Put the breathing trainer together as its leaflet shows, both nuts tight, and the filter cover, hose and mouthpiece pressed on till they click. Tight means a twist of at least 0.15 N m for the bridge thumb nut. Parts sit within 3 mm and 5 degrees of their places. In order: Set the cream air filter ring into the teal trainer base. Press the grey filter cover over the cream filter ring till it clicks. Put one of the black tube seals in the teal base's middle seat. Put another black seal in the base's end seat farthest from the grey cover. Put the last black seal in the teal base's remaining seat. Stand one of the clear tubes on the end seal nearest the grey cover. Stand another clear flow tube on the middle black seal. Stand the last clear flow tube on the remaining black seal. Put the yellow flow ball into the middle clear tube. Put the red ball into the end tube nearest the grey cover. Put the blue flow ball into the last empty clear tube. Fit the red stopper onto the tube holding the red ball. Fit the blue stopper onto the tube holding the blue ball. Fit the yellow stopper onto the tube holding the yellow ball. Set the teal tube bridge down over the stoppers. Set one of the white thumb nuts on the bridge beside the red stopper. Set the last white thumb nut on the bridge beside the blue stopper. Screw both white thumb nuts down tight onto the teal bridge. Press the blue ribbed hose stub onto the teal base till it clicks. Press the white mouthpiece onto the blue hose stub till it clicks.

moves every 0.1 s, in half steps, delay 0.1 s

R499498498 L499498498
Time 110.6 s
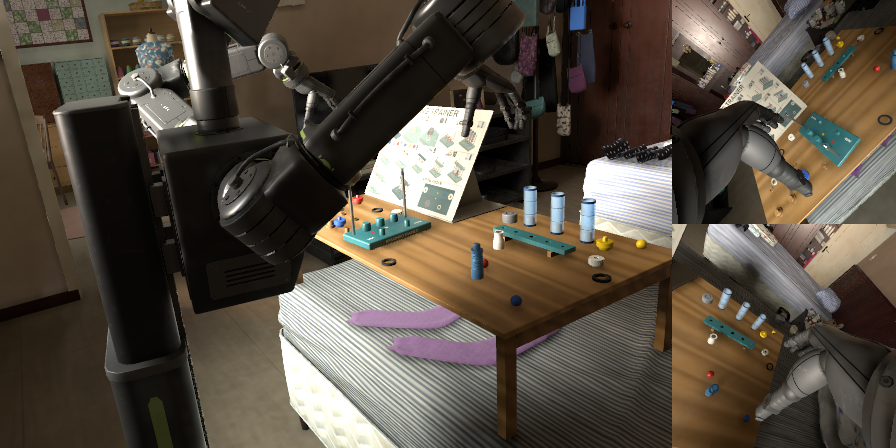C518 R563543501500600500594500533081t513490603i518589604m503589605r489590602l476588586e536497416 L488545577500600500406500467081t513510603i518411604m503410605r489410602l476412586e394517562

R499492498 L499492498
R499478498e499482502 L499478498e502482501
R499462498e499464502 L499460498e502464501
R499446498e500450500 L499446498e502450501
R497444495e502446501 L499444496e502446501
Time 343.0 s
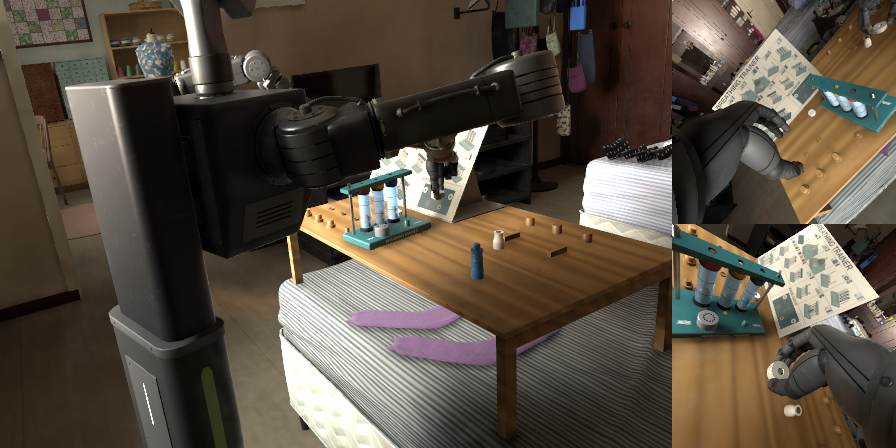C518 R544582550500600500524500597021t513520605i521552606m506555606r492535548l482534543e564522456 L474552610501600500405501468044t512489605i520433605m505433605r492466555l482467550e379522589

R368458569500502500500e458468617
R368458569500502500500
R369458567
R372460564502502501500
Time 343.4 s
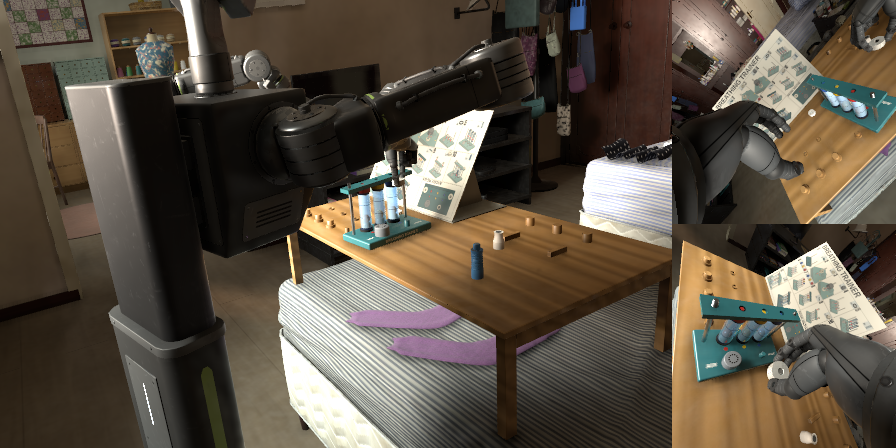C518 R526577560500600500525500597021t513520605i521552606m506555606r492535548l482534543e559518474 L474552610501600500405501468044t512489605i520433605m505433605r492466555l482467550e379522589

R379464560502502501500e432478601
R392474553502502501500
R409486545
R431502533
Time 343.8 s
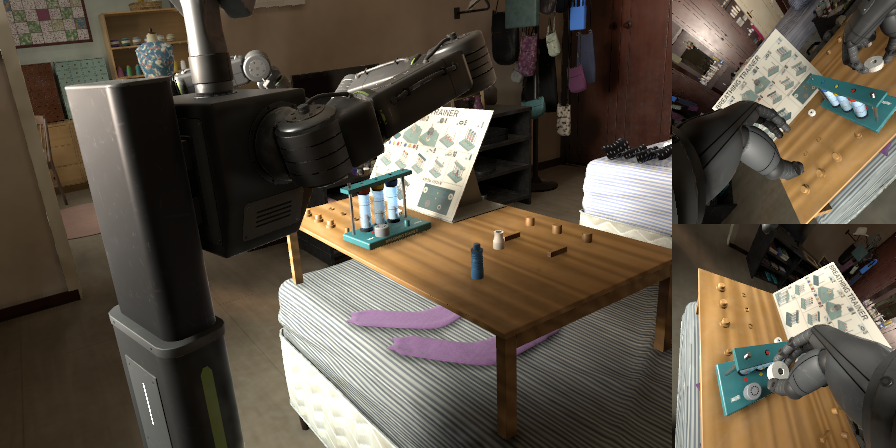C518 R505571572500600500527500596021t513520605i521552606m506555606r492535548l482534543e549514490 L474552610501600500405501468044t512489605i520433605m505433605r492466555l482467550e379522589

R456516522
R476520511
R489518503
hold
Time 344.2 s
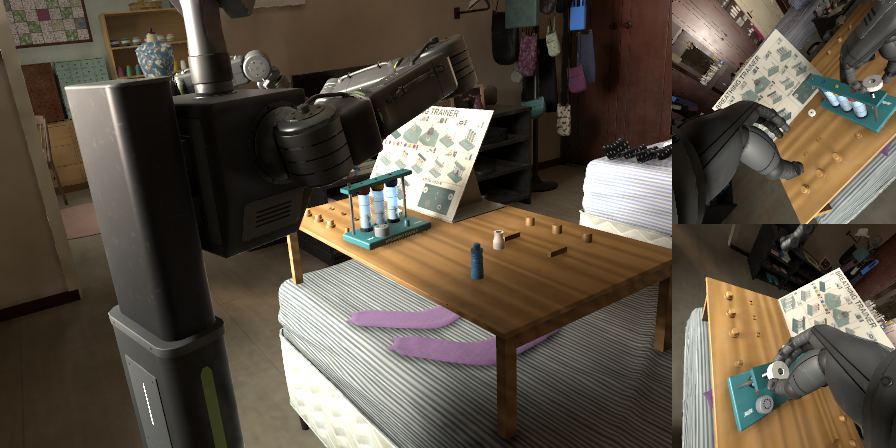C518 R498573576500600500527500596021t513520605i521552606m506555606r492535548l482534543e543515497 L474552610501600500405501468044t512489605i520433605m505433605r492466555l482467550e379522589

hold
hold
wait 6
R501498496500502500500
hold
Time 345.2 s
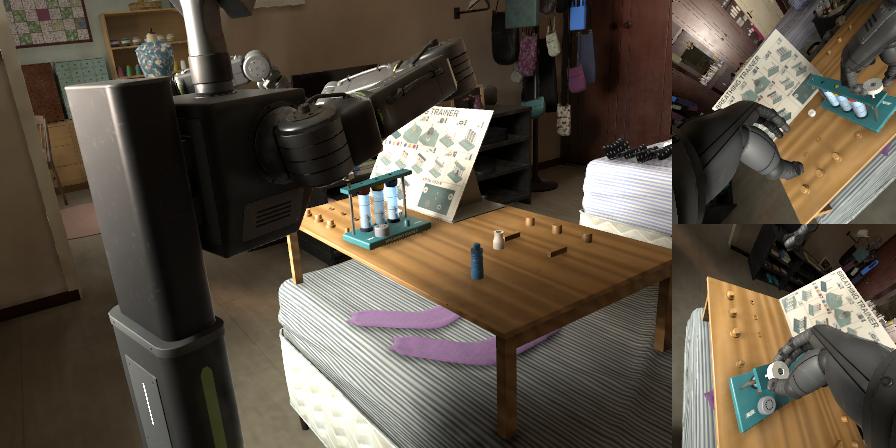C518 R498574576500600501527499596021t513520605i521552606m506555606r492535548l482534543e543516498 L474552610501600500405501468044t512489605i520433605m505433605r492466555l482467550e379522589

hold
R501500496500500500500
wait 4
R499500498499500496500
R498502499498500493500
